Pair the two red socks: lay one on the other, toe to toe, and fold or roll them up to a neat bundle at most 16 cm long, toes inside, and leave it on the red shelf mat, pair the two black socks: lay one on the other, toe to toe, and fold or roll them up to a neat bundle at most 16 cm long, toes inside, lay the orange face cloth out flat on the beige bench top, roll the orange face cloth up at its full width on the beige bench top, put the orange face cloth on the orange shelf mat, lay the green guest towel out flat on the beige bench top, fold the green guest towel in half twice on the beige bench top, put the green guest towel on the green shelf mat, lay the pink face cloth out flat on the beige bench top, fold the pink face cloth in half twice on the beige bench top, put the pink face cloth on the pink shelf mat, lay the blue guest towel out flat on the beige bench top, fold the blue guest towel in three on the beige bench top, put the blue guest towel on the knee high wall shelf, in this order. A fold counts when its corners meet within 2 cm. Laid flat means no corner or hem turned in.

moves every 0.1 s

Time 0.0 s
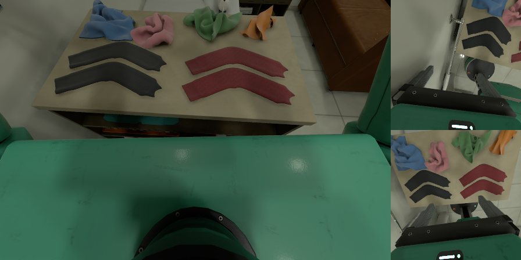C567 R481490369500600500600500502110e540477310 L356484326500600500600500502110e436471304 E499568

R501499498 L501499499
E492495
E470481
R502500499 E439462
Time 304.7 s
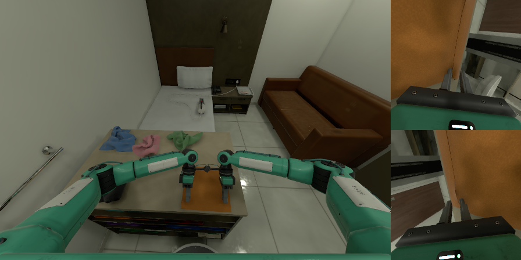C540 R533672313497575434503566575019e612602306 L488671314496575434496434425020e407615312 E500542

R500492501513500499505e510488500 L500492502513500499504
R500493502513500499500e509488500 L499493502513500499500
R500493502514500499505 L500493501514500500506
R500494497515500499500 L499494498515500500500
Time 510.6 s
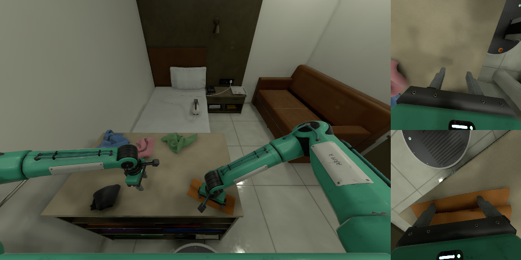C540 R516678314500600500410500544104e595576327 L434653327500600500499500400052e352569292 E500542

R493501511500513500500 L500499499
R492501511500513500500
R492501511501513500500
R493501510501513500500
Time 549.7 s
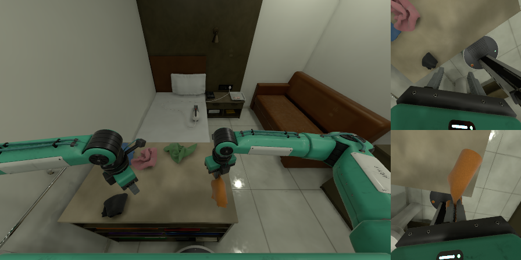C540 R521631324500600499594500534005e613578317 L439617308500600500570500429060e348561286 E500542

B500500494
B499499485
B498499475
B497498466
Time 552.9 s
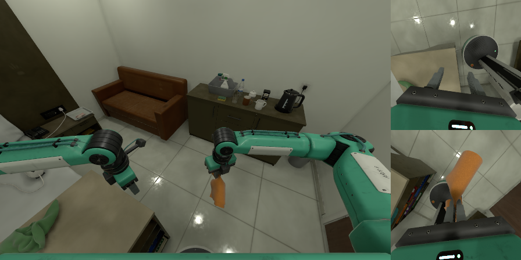C540 R521631324500600499594500534004e612578318 L439617308500600500570500429060e347561284 E500542

B501496459
B501495453
B501495448
B502495443
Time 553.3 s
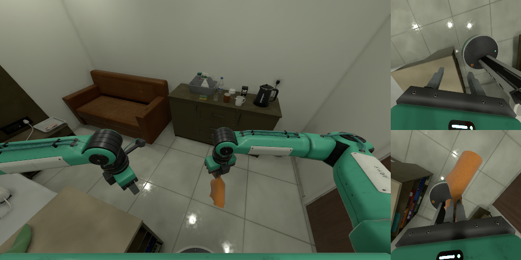C540 R521631324500600499594500534004e611578319 L439617308500600500570500429060e347561283 E500542

B502494438
B502493434
B502493430
B502493426
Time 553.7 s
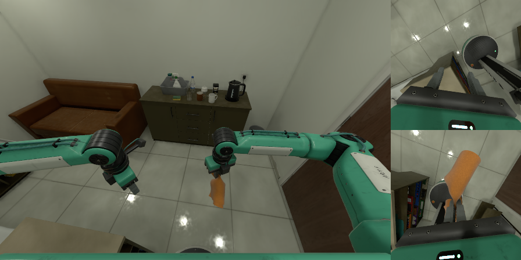C540 R521631324500600499594500534004e610578320 L439617308500600500570500429060e346561282 E500542

B501492423
B502492421
B502492419
B502492417
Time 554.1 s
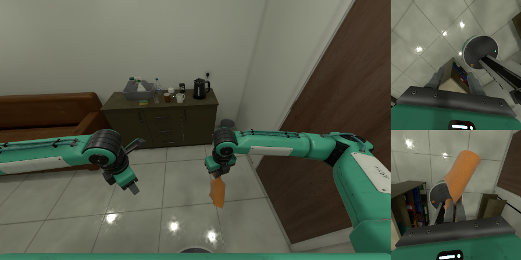C540 R521631324500600499594500534004e610578320 L439617307500600500570500429060e346561281 E500542

B502492415
B502492415
B502491415
B502491414
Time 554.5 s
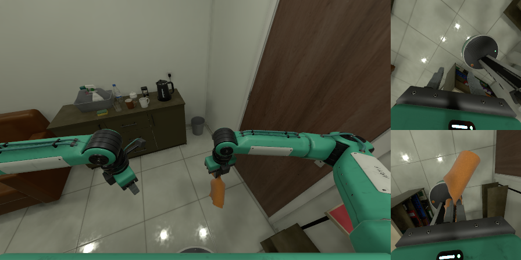C540 R521631324500600499594500534004e614578316 L439617307500600500570500429060e349561286 E500542

B502492415
B502492416
B502492418
B502492420
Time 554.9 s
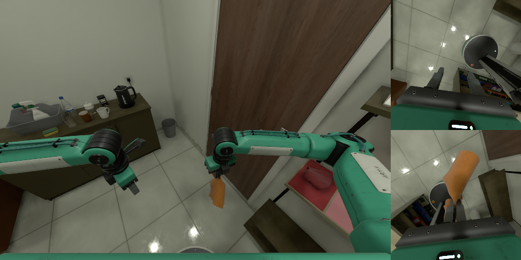C540 R521631324500600499594500534004e610578320 L439617307500600500570500429060e346561282 E500542

B502492422
B502492425
B501493429
B501494432
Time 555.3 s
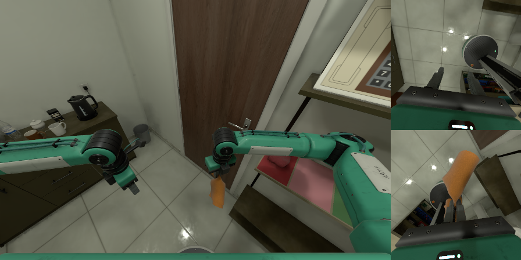C541 R521631324500600499594500534004e613578316 L438617307500600500570500429060e348561286 E500542

B502494436
B502494441
B501494446
B501495450
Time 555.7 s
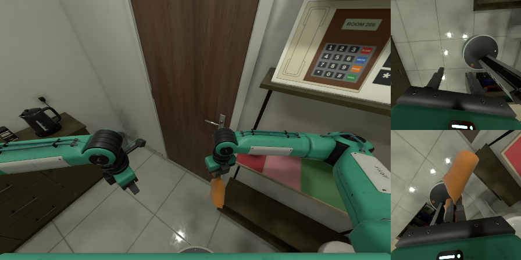C540 R521631324500600499594500534004e611578318 L439617307500600500570500429060e347561283 E500542

B501496456
B501497462
B501497467
B501497473
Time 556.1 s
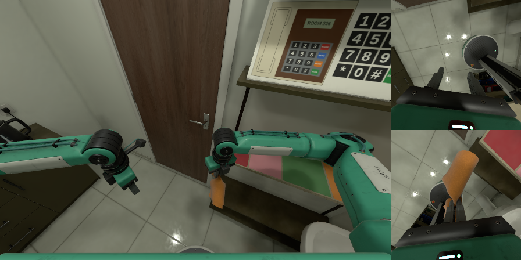C540 R521631324500600499594500534004e612578318 L439617308500600500570500429060e348561285 E500542

B501498480
B500499486
B500499492
B502499494
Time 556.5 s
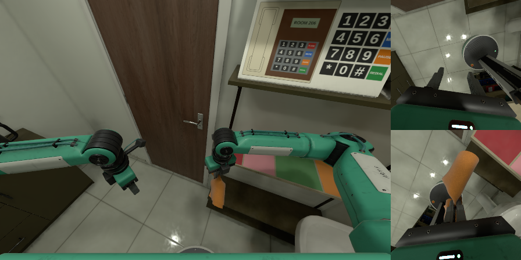C540 R521631324500600499594500534004e613578317 L439617308500600500570500429060e348561286 E500542

B506499486
B513498471
B520496455
B525494443
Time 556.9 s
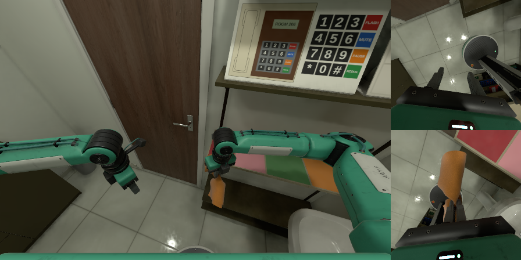C540 R521631325500600499594500534004e612579319 L439617308500600500570500429060e348561283 E500542

B528493435
B530492432
B529492434
B526494440
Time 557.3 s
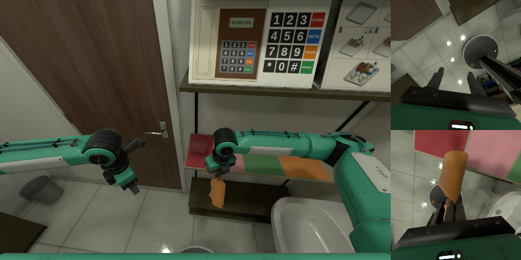C541 R521631324500600499594501534004e611578317 L439617307500600500570500429060e346561281 E500542

B521495450
B515496464
B508498481
hold
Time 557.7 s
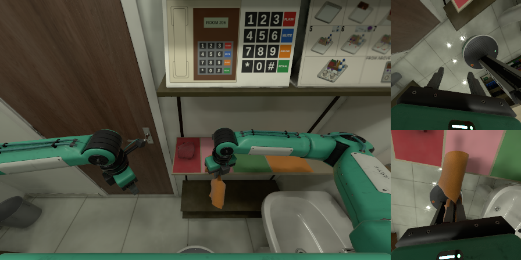C541 R521631324500600499594501534004e613578316 L438617307499600500570500429060e347560285 E500542

hold
hold
hold
hold
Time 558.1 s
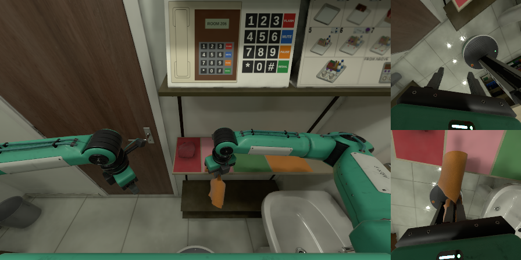C540 R521631325500600499594500534004e614578317 L439617308500600500570500429060e349561287 E500542

hold
hold
hold
hold
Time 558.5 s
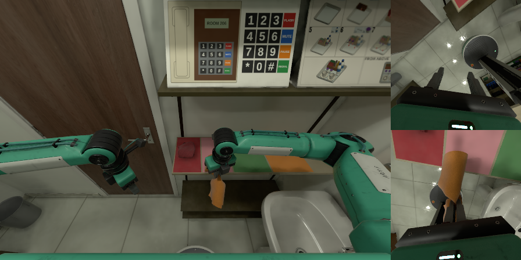C540 R521631324500600499594500534004e613578317 L439617308500600500570500429060e348561287 E500542

hold
R503499500
R515499503500501500500
R529499507
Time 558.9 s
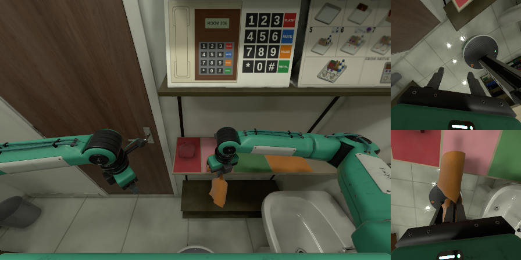C540 R525631326500600499594500534004e616578315 L439617308500600500570500429060e349561286 E500542

R535498508500502500500
R536497508
R535498508500502500500
R535498508
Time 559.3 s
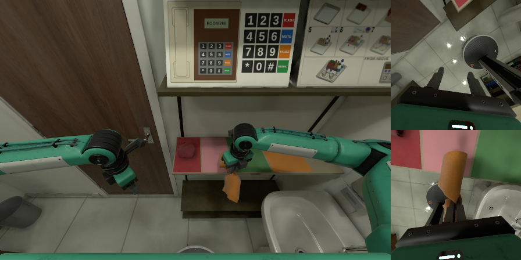C540 R540630330500600499595501531004e628576306 L438617308500600500570500429060e348561286 E500542

R535498509501502499500
R535498509
R535498509500501500500e520490478
R534498509500502500500
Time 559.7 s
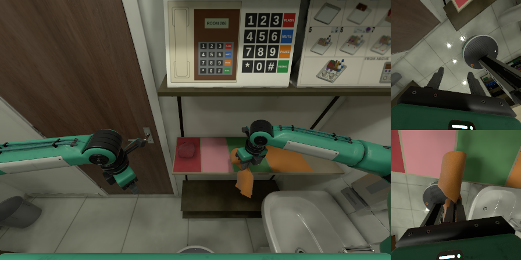C540 R555629334500600500596500530004e638572295 L439617308500600500570500429060e348561286 E500542

R534498509
R534499510
R534499511501502498500
R533499512501502496500
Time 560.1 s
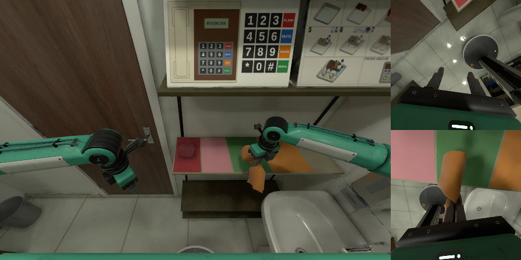C540 R570629339502600500596498527004e644570286 L438617308500600500570500429060e348561287 E500542

R533499514501501495500
R533500515502501496500
R533501515502501496500
R533501514501502495500
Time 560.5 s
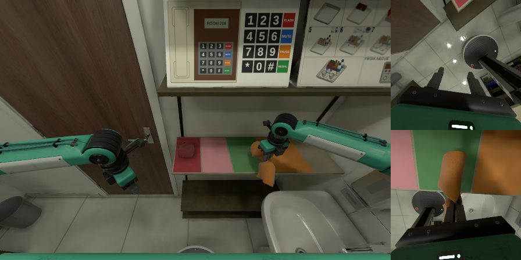C540 R584630346508600502596492526004e647568281 L438617308500600500570500429060e348561287 E500542

R532500514501502495500e503495496
R532500515502501495500e502495497
R532500515502501495500e502497497
R532501514501501496500
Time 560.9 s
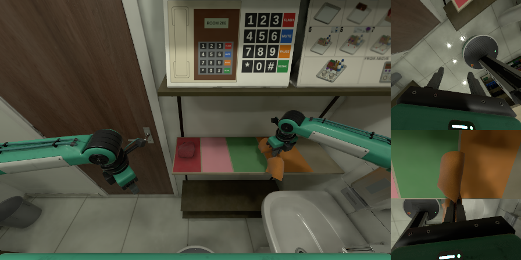C540 R599630352515599503596485524004e649566279 L438617308500600500570500429060e348560287 E500542

R531501514501501496500
R531501514502502495500
R531500514502502495500
R531500515501501496500
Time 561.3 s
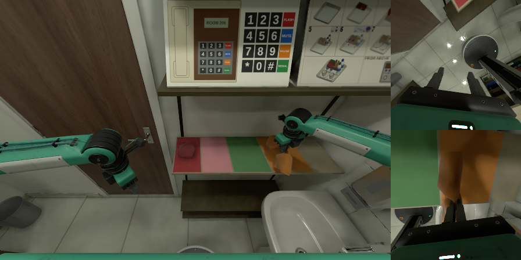C540 R611631358520598504595480522004e649566278 L438617308500600500570500429060e348561287 E500542

R531501515501501496500
R530502515502501495500
R529502515502501493500
R527503514502502492500e495499510
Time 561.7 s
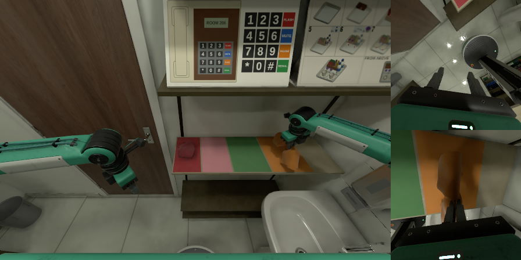C540 R625632366528596505594471520004e649567279 L438617308500600500570500429060e348561287 E500542

R526504514502502491500
R527504514502502491500
R526506514502502491500
R526505514503501491500
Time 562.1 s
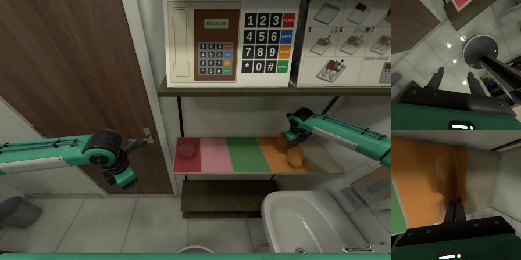C540 R636635372539592506590461517004e647567282 L438617308500600500570500429060e348561287 E500542

R526505514503501491500
R525504512502502491500
R515502507501501494500
hold
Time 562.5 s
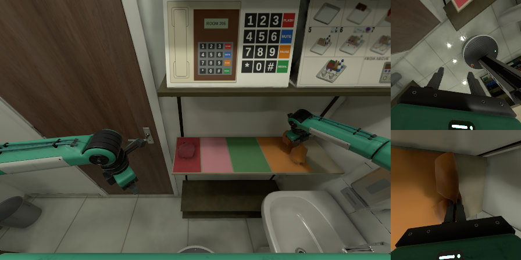C540 R646637377549587508585450514004e645569285 L438617308500600500570500429060e348561286 E500542

hold
hold
hold
hold
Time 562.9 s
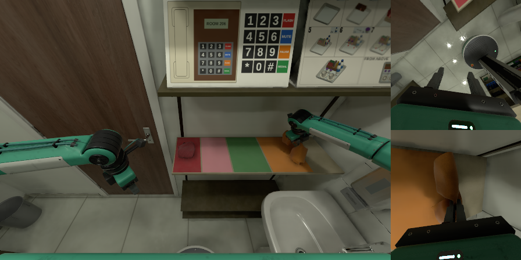C540 R646637377549587508585450514004e645569285 L438617308500600500570500429060e348561286 E500542

hold
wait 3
R497503499500500502500
R495507499500500504500
R495509499499500504500
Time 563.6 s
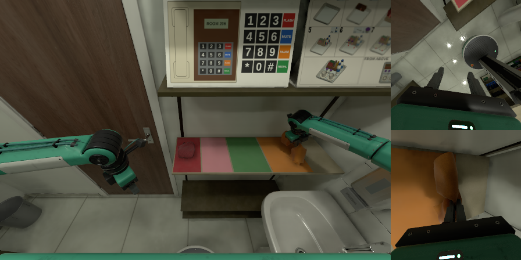C540 R645639377547588508587453514004e645570285 L438617308500600500570500429060e348561286 E500542

R495509498499500504500
R494508498500500505500
R494508499500500505500
R493507499499500505500
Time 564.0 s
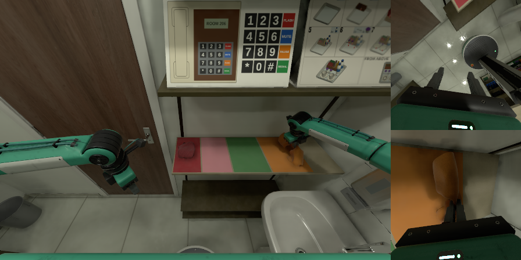C540 R643643377541591507590459515004e644571285 L438617308500600500570500429060e348561286 E500542

R491506499499500505500e497500505
R491505498499500505500
R491505498499500505500
R491506498500500505500
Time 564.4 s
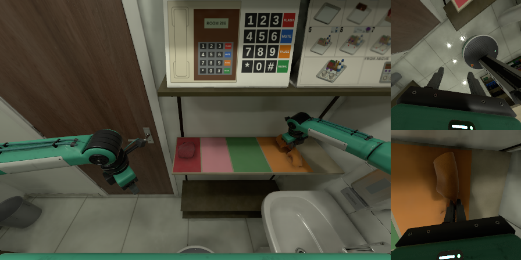C540 R639646377533594505593466515004e644571286 L438617308500600500570500429060e348561286 E500542

R492506498500500505500
hold
R498500499
R499499499500500501500
